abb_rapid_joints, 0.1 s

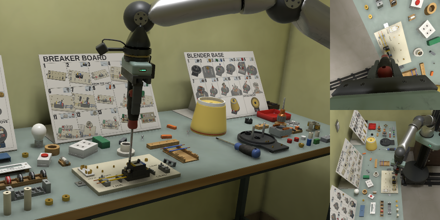R joints -3 59 13 48 -12 74 -11, 732 95 213, 0 0 -100, 40 -91 0, 32. Torso joints 582. Camera 601 1122 500, 5 -96 -27, -99 -7 9
MoveAbsJ [-2.6,58.6,13.1,48.3,-11.9,74.1,-11.0], vmax, fine, tool0;
g_MoveTo 32.1;
Set_torso [582.0];

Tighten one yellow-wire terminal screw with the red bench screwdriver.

MoveAbsJ [-2.7,58.9,13.0,48.7,-11.9,73.4,-10.4], vmax, fine, tool0;
g_MoveTo 0.5;
